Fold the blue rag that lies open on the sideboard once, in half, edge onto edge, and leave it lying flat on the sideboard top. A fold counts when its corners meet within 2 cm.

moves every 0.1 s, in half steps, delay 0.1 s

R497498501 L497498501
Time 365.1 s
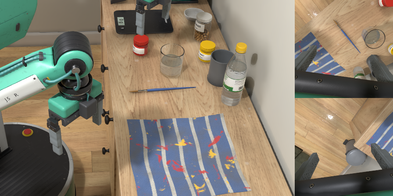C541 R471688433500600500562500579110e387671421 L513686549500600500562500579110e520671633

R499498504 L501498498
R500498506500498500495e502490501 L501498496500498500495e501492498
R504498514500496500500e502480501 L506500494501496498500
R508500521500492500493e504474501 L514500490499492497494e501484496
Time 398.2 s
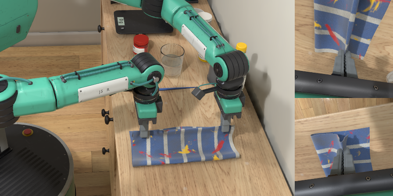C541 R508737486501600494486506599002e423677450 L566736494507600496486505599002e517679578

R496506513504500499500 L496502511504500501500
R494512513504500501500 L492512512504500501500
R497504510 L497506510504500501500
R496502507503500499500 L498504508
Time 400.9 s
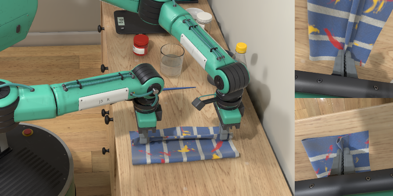C541 R509744487500600500486500599002e423681450 L567744493505600500486500599002e514681572

R495508494 L497508495
R497508495 L497508497
R499508496 L499510497
hold
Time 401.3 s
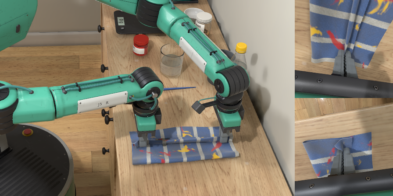C541 R508746486500600500486500599002e422682450 L567745492505600501486500599002e513682570

R500502500
hold
hold
hold
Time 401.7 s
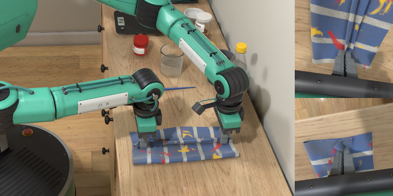C541 R509747485500600500486500599002e423683450 L567746491505600500486500599002e512682569

hold
R496492499 L497490501
R494484498 L499482502
R496478499498500499500 L499476502
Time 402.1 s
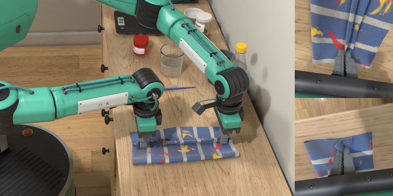C541 R509746485500600500486500599002e422682450 L567746491505600500486500599002e513682569

R496476499 L497474501499500497500
R496474499 L497474501
R499474497498500499500 L497476501498500499500
R499476496496500499500 L497478497496500499500
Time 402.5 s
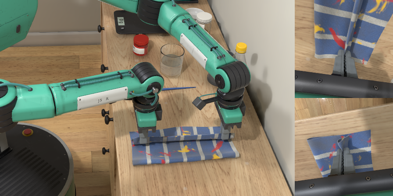C541 R508741485500600499486501599002e422680449 L567741491506600500486501599002e513680570

R498478493496500501500 L499478491494500498500
R498476487494500500500 L500474487492500498500
R498474480492500499500 L499472483493500496500
R499476477490500499500 L500476479493500496500
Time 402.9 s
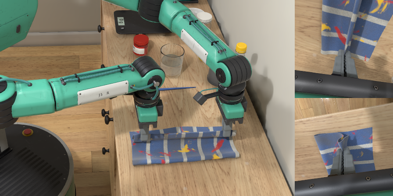C541 R509737482501600494486506599002e422677449 L567736489507600495486506599002e514678571

R500478475490500499500 L500478475490500497500
R500480473490500499500 L502482475490500497500
R501480471492500499500 L501482477491500495500e493490483
R501482471492500499500 L502484475491500495500
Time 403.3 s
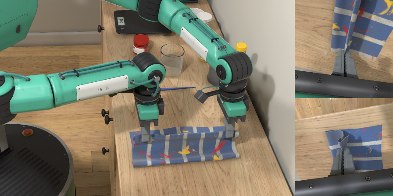C541 R509732477501599487486513598002e422673449 L568732484509599489486512598002e513677570

R501484469490500497500 L500482473491500495500
R503488465490500497500 L501486469490498497500
R503488463492500499500 L502488467490498497500
R503488465492500499500 L501490469491500495500
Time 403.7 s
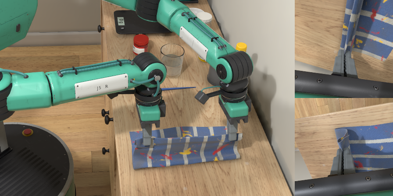C541 R511730470503598481486519597002e422671448 L569730478511598483486519597002e512675566

R501488471492500499500 L502490473493500496500
R499490477494500498500 L502492482494500498500
R499492485496500499500 L498494487496500499500
R498496493
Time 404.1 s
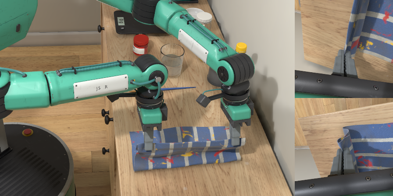C541 R511728464503597477486523596002e421669447 L570728472513597478486523596002e509675561

L498498499499500497500
R496502505 L496500505
R495504509502500501500 L497504510502500501500
R496506513504500501500 L496506513504500501500
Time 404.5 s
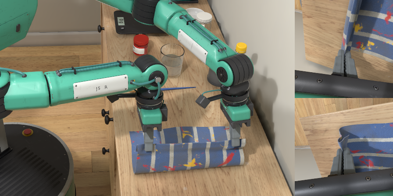C541 R511728464503597476486524596002e421669447 L570729472514597478487524596002e509675561

R495508517504500501500 L495506517506500502500
R493512521506500500500 L495508523506500502500
R493512523508500501500 L492510525506500502500
R493510523508500501500 L492510525508500502500
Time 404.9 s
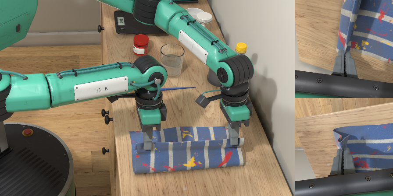C541 R511730468503598480486520597002e421671447 L569731476512598482486520597002e510676563

R494510525508500502500 L493508523508500502500
R495510523506500502500 L495508522508500502500
R495510522506500500500 L496508520506500502500
R493510521508500501500 L494510519506500502500
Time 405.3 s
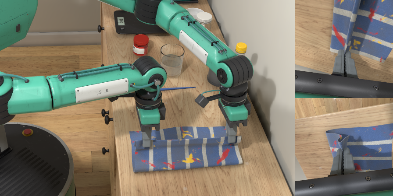C541 R510733473502599485486515598002e422673448 L569733480510599487486514598002e511677565

R493510521508500502500 L493510521508500501500
R493512521508500502500e505508506 L492510518508500501500
R494512519506500500500 L492510518508500502500e495502490
R495510515506500500500e501512503 L494510519508500502500
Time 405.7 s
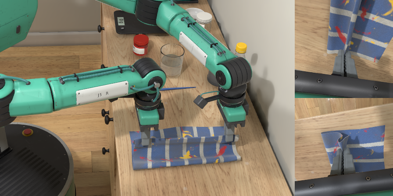C541 R509736477501600491486509599002e422675448 L568736484509599492486509599002e512678567

R493508515506500500500 L495504517506500502500e493496487
R493514515508500502500e503522505 L493512517506500502500
R496506513506500502500 L496504513506500502500
R493512515506500502500 L495510515506500502500e491504482
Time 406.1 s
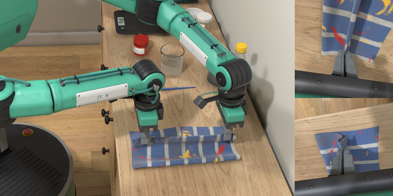C541 R509739480500600496486504599002e422676448 L567738487507600497486504599002e512678567

R496504511506500500500e501510504 L496502511506500502500
R495506509 L494504511
R496508507 L496508507504500501500
R498502506502500501500 L498500506
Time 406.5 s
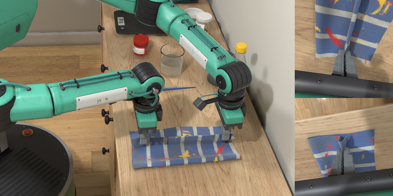C541 R508741483500600499486501599002e422679449 L567740489505600500486501599002e512679567

L496498505
L496498505
hold
hold
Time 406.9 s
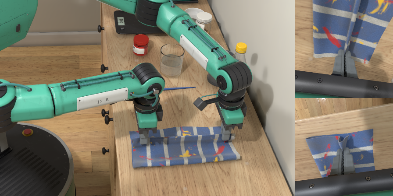C541 R509741483500600500486500599002e422680449 L567741490505600501486500599002e512679567

hold
R496500499 L496500501
R494504500 L496502501
R494508500 L496506501
R496510499 L498508499
R497510497 L498510499
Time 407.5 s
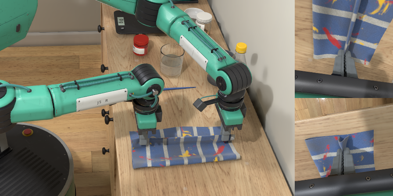C541 R508742483500600500486500599002e422680449 L567742490505600501486500599002e512680567

R496510499 L498510499500500500500
R496510499 L498510499
R496510499 L498510499
R496510499 L498510499500500500500
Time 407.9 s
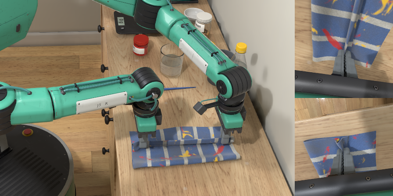C541 R508745483500600500486500599002e422682449 L567744489504600501486500599002e511681565

R498510499 L498508499
R496510499 L498506499
R496510499 L498506499500500500500
R496506501
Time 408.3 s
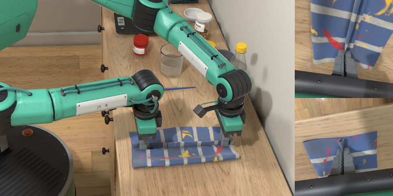C541 R508746483500600500486500599002e422683449 L567746489504600501486500599002e510682564

hold
hold
hold
R497502503500500500514 L497502503500500500515
